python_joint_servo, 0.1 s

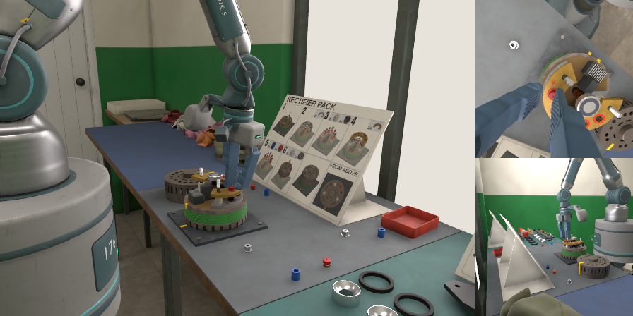R joints -21 30 127 15 26 -34, 403 172 115, -8 9 -99, -65 75 12, 20. Torso joints 255. Camera 327 -632 399, 10 96 -27, 99 -11 0
arm.servo_j([-0.364, 0.530, 2.216, 0.260, 0.453, -0.586])
arm.gripper.move(0.020)
torso.move(0.255)

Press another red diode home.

arm.servo_j([-0.363, 0.528, 2.215, 0.257, 0.455, -0.584])
